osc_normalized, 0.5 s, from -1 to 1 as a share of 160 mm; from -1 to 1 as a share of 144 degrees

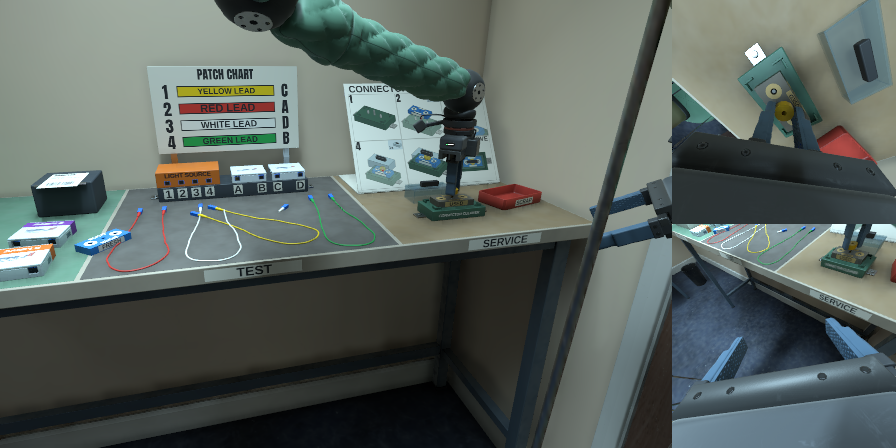R 498 -138 97, 49 71 -51, 84 -53 8, 110. L 827 -21 62, 0 0 -100, 82 -57 0, 25. Base. Camera -96 322 341, 93 -8 -36, -8 -100 1

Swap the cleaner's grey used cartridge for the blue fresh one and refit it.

[0.000, 0.000, 0.000, 0.000, 0.000, 0.000, -1.00, -0.006, -0.003, 0.058, 0.003, -0.002, 0.001, 1.00, 0.000, 0.000, 0.000]
